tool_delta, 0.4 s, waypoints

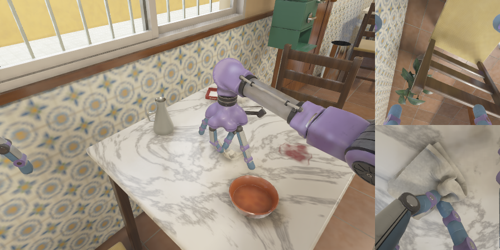R 110 545 628, 0 100 0, -78 0 -62, 0, tips 0 -7 180, 123 0 175, 0 11 180, -116 0 177. L -441 329 301, -8 100 0, 94 7 35, 195, tips 0 110 179, 110 0 179, 0 -110 179, -110 0 179. Camera 1326, -2 58 81, 100 3 0

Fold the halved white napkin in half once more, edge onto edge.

R500500500500500500538t500476498i523500482m500522499r476500485 L500500500
